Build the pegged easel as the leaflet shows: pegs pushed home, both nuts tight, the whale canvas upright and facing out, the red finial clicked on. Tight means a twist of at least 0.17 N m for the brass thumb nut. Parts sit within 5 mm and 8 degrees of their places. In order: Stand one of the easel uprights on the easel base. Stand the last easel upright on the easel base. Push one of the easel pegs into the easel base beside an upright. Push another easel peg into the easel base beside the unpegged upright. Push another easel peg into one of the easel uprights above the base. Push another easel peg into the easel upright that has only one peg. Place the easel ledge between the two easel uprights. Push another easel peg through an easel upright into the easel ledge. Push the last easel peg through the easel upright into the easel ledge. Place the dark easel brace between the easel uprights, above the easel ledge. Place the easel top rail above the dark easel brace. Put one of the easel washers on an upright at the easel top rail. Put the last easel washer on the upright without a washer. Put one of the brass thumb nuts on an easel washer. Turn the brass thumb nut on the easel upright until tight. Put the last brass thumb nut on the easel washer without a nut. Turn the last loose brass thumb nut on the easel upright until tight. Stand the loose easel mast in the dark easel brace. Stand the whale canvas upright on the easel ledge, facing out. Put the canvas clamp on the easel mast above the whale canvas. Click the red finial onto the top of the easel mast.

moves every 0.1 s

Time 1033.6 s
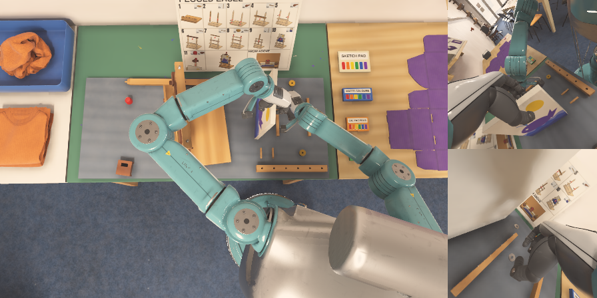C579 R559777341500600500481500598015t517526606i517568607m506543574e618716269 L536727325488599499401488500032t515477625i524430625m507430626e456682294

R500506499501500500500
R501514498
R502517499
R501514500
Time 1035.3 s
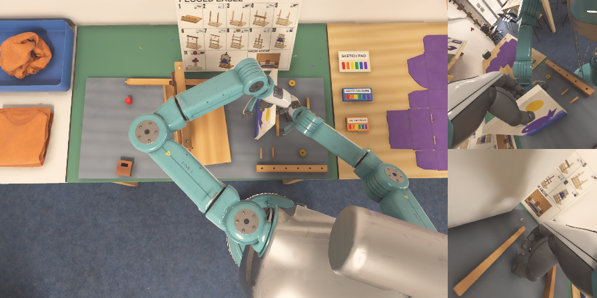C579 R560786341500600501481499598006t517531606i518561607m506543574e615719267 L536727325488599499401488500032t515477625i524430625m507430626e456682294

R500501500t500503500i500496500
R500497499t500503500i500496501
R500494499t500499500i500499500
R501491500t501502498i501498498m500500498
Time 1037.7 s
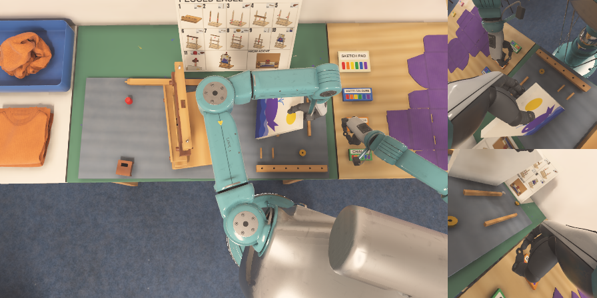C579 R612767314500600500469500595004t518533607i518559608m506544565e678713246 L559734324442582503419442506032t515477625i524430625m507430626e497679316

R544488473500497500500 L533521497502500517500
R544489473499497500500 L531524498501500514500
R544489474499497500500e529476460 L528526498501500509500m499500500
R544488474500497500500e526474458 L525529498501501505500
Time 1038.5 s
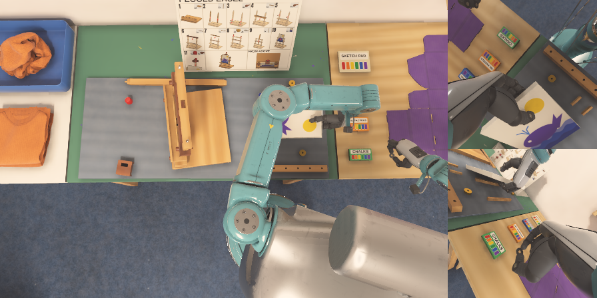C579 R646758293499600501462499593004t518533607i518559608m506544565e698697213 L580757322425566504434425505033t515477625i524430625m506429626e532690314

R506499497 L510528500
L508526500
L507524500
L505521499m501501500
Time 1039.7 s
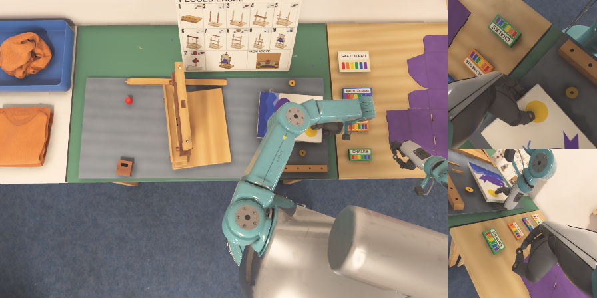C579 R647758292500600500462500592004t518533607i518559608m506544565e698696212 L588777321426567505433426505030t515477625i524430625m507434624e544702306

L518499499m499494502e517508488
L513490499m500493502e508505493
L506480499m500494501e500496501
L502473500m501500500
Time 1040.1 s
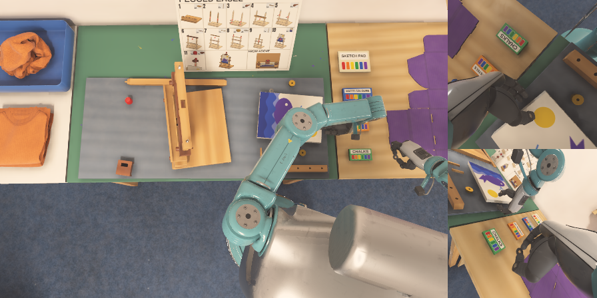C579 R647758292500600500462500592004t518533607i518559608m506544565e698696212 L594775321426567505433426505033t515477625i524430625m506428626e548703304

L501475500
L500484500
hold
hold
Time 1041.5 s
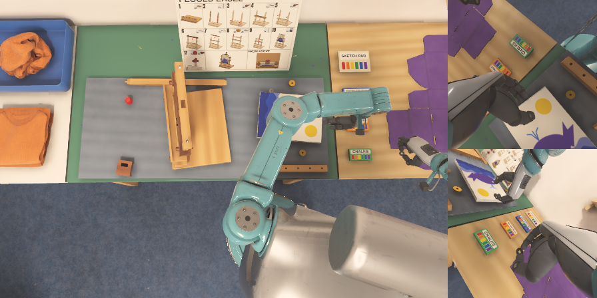C579 R652752296500600500471500596004t518533607i518559608m506544565e698695212 L593758323432573503427432500033t515477625i524430625m507429626e541697309

R523467518500515500500 L482452517503491486500
R522470515500514500500 L479451521503491486500
R517476511500511500500 L477452522503490487500e453478511
R509487506500507500500 L476453523503490487500e457477508
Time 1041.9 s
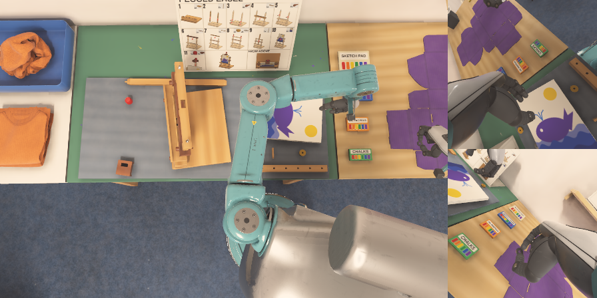C579 R660741301499600500488500599004t518533607i518559608m506544565e699691213 L584738331448586499415449485033t515477625i524430625m507429626e521689316

R503495502 L475453523503489487500
L475454522503489488500
L476453522503489489500
L478453521504488489500
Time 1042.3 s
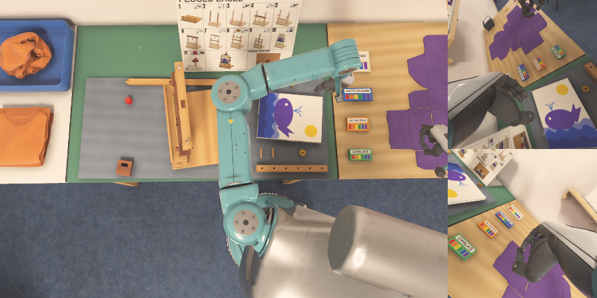C579 R660741302499600500490500599004t517533607i518559608m506544565e699691214 L576721339463593496411464472033t515477625i524430625m507429626e504681317

L478452519504488489500
L479451518503488489500
L480450518503487490500
L481450517503486491500
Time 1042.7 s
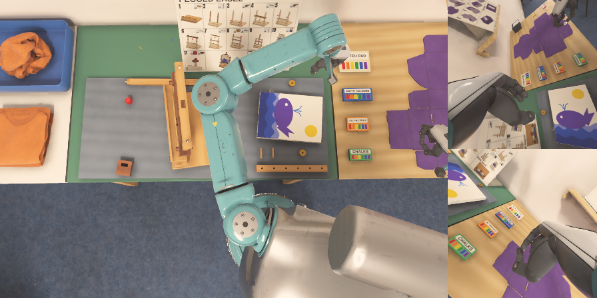C579 R660741302500600500490500599004t517533607i518559608m506544565e699691214 L567698348481598496414482452033t515477625i524430625m507429626e494675316

L482450515504486491500e486478494
L483449515504486491500
L483448515503486491500
L484449514503487492500
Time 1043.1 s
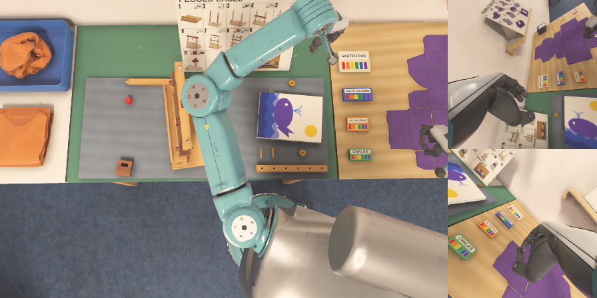C579 R660741301500600500490500599004t517533607i518559608m506544565e699690214 L560677354495600498424495435033t515477625i524430625m507429626e489666313

L486450514503488493500
L488457511502492496500
L491467508
L495482505
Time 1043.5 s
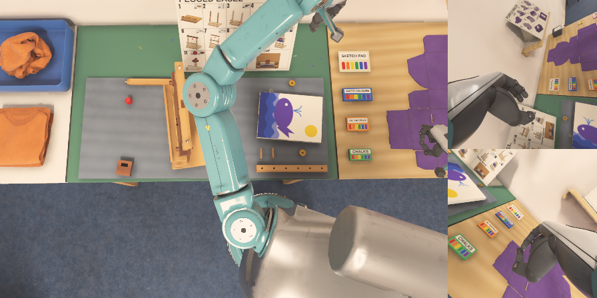C579 R660741301500600500490500599004t517533607i518559608m506544565e699690214 L556661359500600500431500428033t515477625i524430625m507429626e491658312

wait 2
L500500500
hold
B500502503
B500505511
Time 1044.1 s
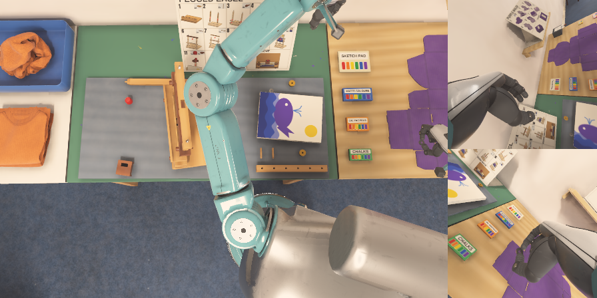C579 R659741302499600500489500599004t517533607i518559608m506544565e698690214 L555660359500600500431500428033t515477625i524430625m507429626e492657311

B500510523
B501515535
B501520546
B501524556
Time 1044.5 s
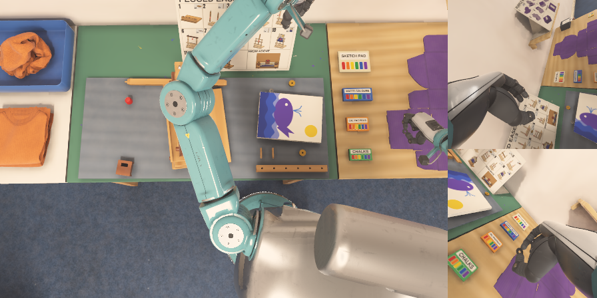C579 R644741313499600500480500598004t517533607i518559608m506544565e692690230 L535660360500600500438500421033t515477625i524430625m507429626e476657306

B500528564
B500530569
B500532574
B500533577
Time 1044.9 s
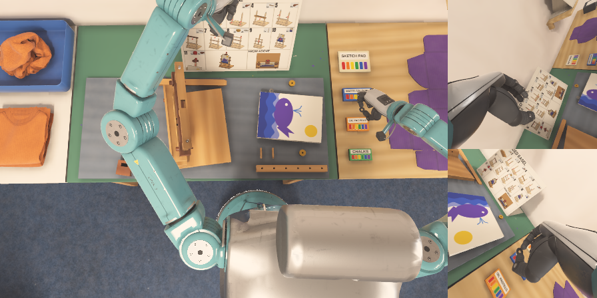C579 R608741331499600500460500592004t517533607i518559608m506544565e672690260 L492660355500600500456500410033t515477625i524430625m507429626e445657290

Rt501503499i500497499 B500533577
Rt501502499m500500502 B500532575
B500530571
Rm500500502 B500528566
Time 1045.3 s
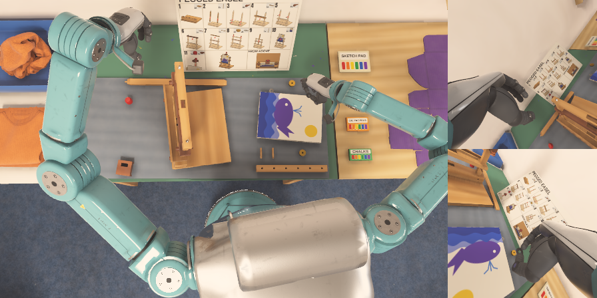C579 R565741342500600500440500580004t518532607i518559608m506544566e644690287 L447660339500600500477500403033t515477625i524430625m507429626e417657265

Rm500500502 B500525559
B500522550
B500517539
B501512528
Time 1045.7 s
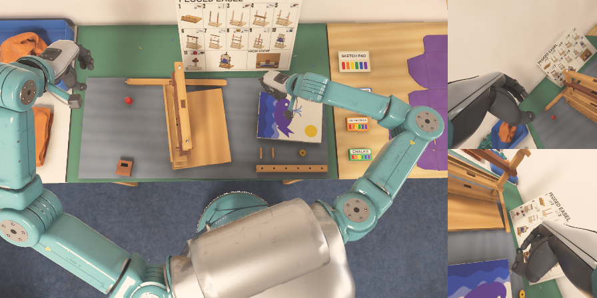C579 R535741344500600500428500570004t518532607i518559608m506544568e622690302 L418660322500600500493500400033t515477625i524430625m507429626e400657244

B501507516
hold
hold
hold
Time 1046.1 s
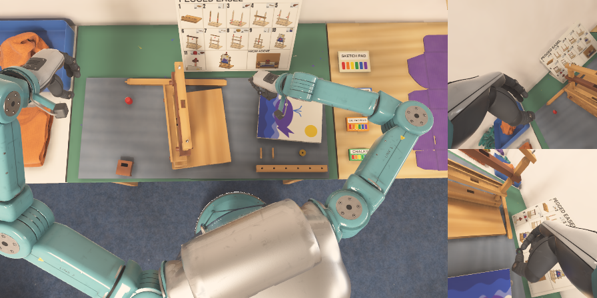C579 R530741344500600500426500568004t518532607i518559608m506544568e617690304 L414660318500600500495500400033t515477625i524430625m507429626e398657241

hold
hold
hold
hold
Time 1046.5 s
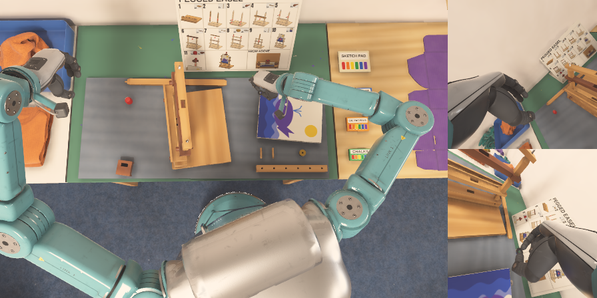C579 R530741344499600500426500568004t518532607i518559608m506544568e618690304 L414660318500600500495500400033t515477625i524430625m507429626e398657241

R487490502
R472479505500500501500
R461469506501500502500
R458466506501500503500
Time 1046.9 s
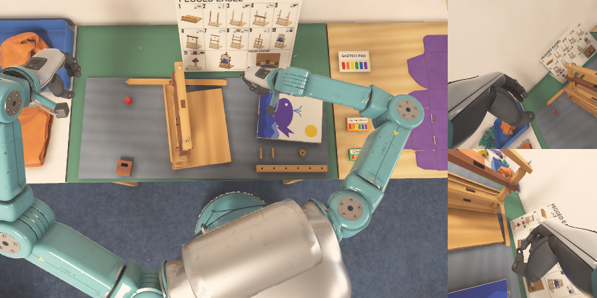C579 R521733346498600500426498568004t518532607i518559608m506544568e610690310 L414660318500600500495500400033t515477625i524430625m507429626e398657241

R456463505501500504500
R456464505500500505500
R456463505500499505500
R456464504500498505500e463485514
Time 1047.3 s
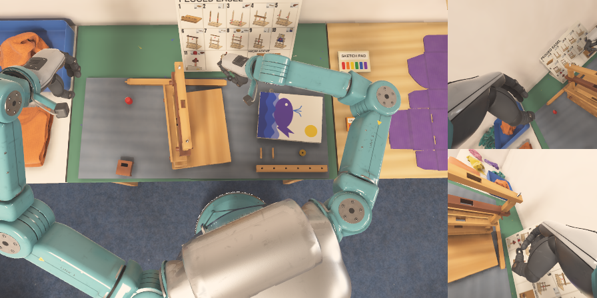C579 R502718348492600500426494567004t518532607i518559608m506544568e594687318 L414660318500600500495500400033t515477625i524430625m507429626e398657241

R455464503500497506500
R454465503500496506500
R453468503499495507500
R453473503499495507500
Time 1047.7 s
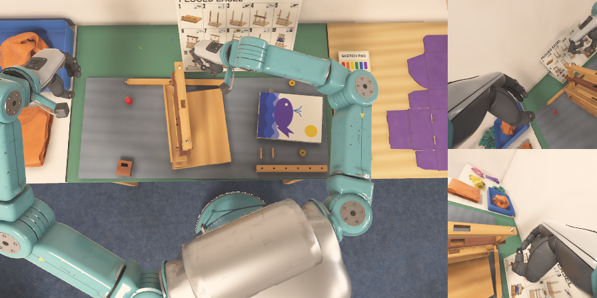C579 R483704349484599499423488563004t518532607i518559608m506544568e578681322 L414660318500600500495500400033t515477625i524430625m507429626e398657241

R458485503499497505500
R466496503
R480502502t499503498
R493502501501500501500m500500499
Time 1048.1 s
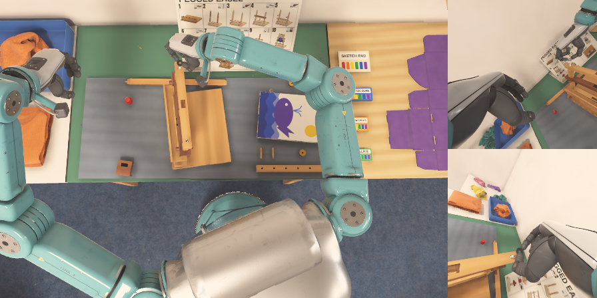C579 R468700350480598497422486561004t518533607i518559608m506544568e564680322 L414660318500600500495500400033t515477625i524430625m507429626e398657241

Rt499502499
Rm500499500
Rm500500501
R500502501500500501500
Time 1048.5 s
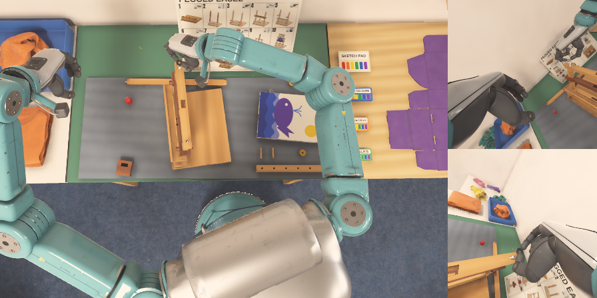C579 R468700350479598497422485561004t517533607i518559608m506544568e565680322 L414660318500600500495500400033t515477625i524430625m507429626e398657241

R500506501499499503500
R501510501498499504500
R501511502498500505500
R500508501499500504500
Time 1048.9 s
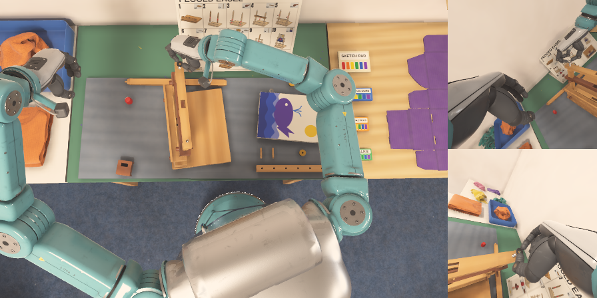C579 R468704351474597495423482561004t517533607i518559608m506544568e567684322 L414660318500600500495500400033t515477625i524430625m507429626e398657241

hold
R500502500
R499504500
R499506500
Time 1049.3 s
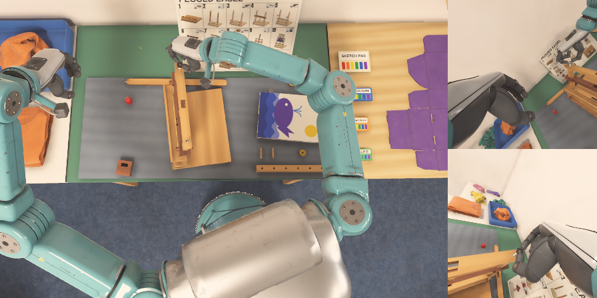C579 R468705351473596495423481561004t517533607i518559608m506544568e568685322 L414660318500600500495500400033t515477625i524430625m507429626e398657241

R498506500
R498507500
R498508500e500500500
R499507500
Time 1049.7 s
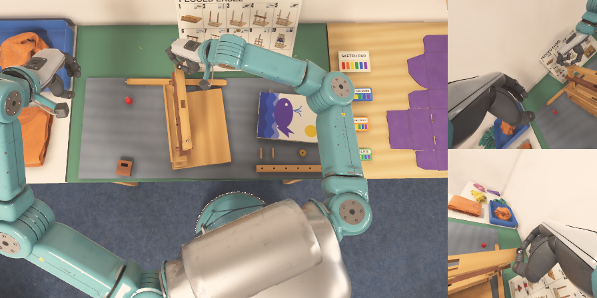C579 R467708351473596495423481561004t517533607i518559608m506544568e567686322 L414660318500600500495500400033t515477625i524430625m507429626e398657241

hold
hold
hold
Rt500501499i500498499
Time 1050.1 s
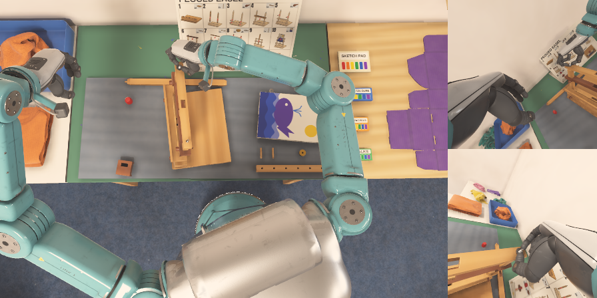C579 R467709351473596495423481561004t517533607i518559608m506544568e568686322 L414660318500600500495500400033t515477625i524430625m507429626e398657241

Rt501500500i500499500
Rt500499500i500501500
Rt500498500i500502500
Rt500497500i500504500
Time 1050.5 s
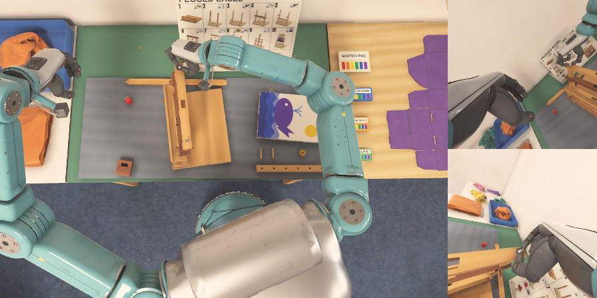C579 R467709351473596495423481561006t518531607i518561608m506544568e568686322 L414660318500600500495500400033t515477625i524430625m507429626e398657241

Rt499495500i499507500m500500502
Rt500496500m500500504
Rm500500505
hold
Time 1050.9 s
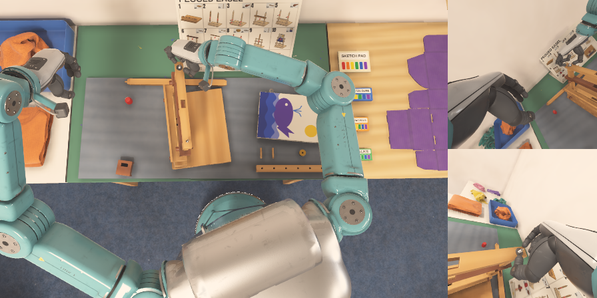C579 R467709351473596495423481561013t517527607i517567608m506544572e568686322 L414660318500600500495500400033t515477625i524430625m507429626e398657241

Rm500500502
R503495501m500500501
R507485502
R519485506500499500500m500500501
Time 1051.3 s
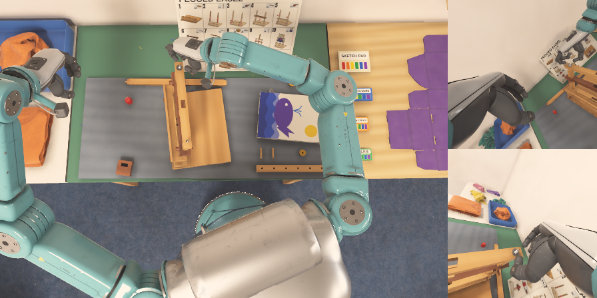C579 R469705352472596495423481561014t518527607i517567608m506544574e568685322 L414660318500600500495500400033t515477625i524430625m507429626e398657241

R533497511500497499500
R544513514500494498500
R546523513500491498500
R545529510500489497500t500499499i500501499
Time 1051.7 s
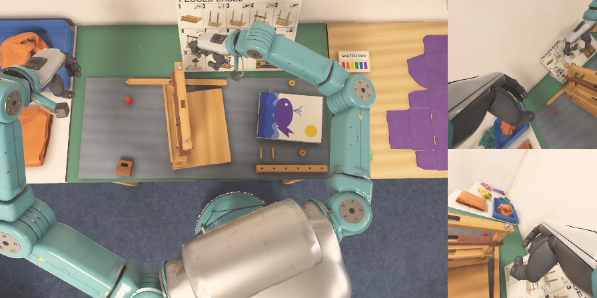C579 R487711357475597493417483553014t518527607i517567608m506544574e581688321 L414660318500600500495500400033t515477625i524430625m507429626e398657241

R543532508501489497500
R542535507501489496500t500499500
R541537507501489496500e525511490
R540537506502489496500
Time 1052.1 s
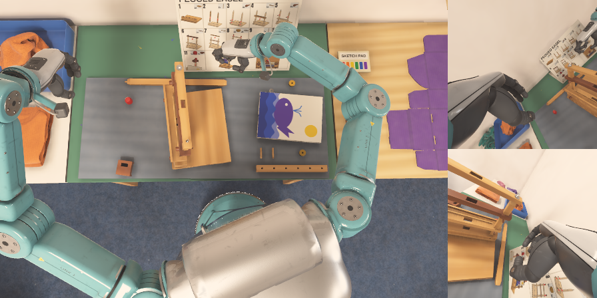C579 R505726359482598491409486539015t518526606i517568607m506544574e593694317 L414660318500600500495500400033t515477625i524430625m507429626e398657241

R539537505502489496500
R538538504502489496500
R538539504503489495500
R538541504503489495500
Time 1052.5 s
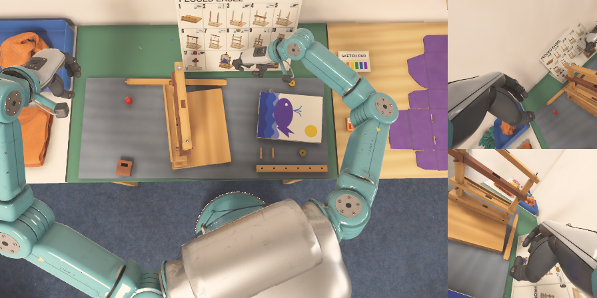C579 R521742361489599493403491523015t518526606i517568607m506544574e601699313 L414660318500600500495500400033t515477625i524430625m507429626e398657241

R537541503503489495500
R536541503503489495500
R534542502504488495500
R533543501504489495500
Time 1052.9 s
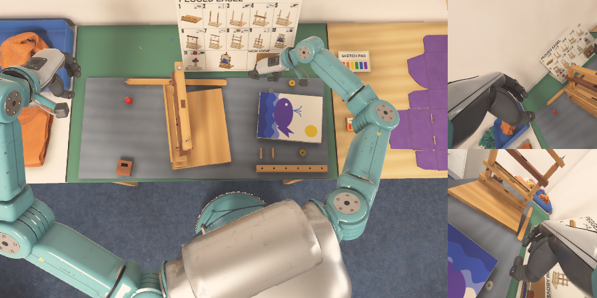C579 R536759362496600497400496507015t518526606i517568607m506544574e604704309 L414660318500600500495500400033t515477625i524430625m507429626e398657241

R531544501504491496500e503510495
R526542501503494497500e500510496
R519537501e497511497
R510525500500499499500
